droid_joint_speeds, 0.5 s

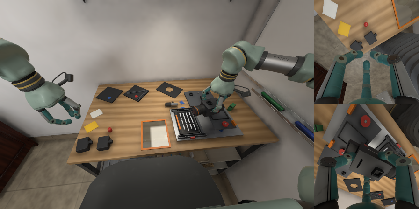R joints 106 57 -104 106 -116 106 92, 469 -323 936, 0 0 -100, -21 98 0, 61, tips 0 -37 146, 34 19 146, -34 20 146. L joints 109 64 -93 119 -106 109 -70, 403 284 997, 0 -18 -98, 0 -98 18, 20, tips 0 18 147, 16 -9 147, -15 -9 147. Torso joints 304. Base. Head -6 46. Camera 106 -8 1340, 69 -7 -72, -10 -100 0

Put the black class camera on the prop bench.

[-0.05, -0.37, 0.06, 0.11, 0.08, -0.12, -0.09, 0.68, 0.000, 0.000, 0.000, 0.000, 0.000, 0.000, 0.000, 0.000, 0.000, 0.00, 0.00, 0.00, 0.00, 0.00, 0.00, 0.00, 0.86, 0.000, 0.000, 0.000, 0.000, 0.000, 0.000, 0.000, 0.000, 0.000, 0.001, 0.000, 0.000, 0.000, 0.00, 0.00]
